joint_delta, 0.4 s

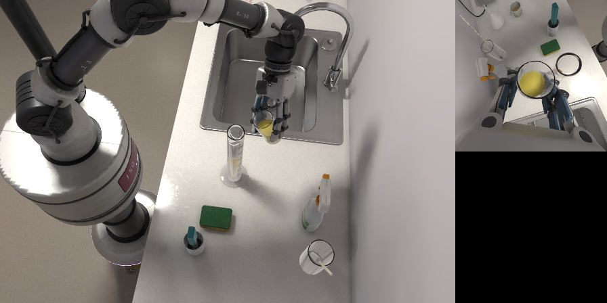R joints -22 42 80 -29 73 -19, 550 83 1210, 0 -50 -86, -81 51 -30, 49. Torso joints 255. Camera 507 -428 2045, -6 46 -89, 99 13 0

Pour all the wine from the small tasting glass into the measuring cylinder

R492421644428363681488
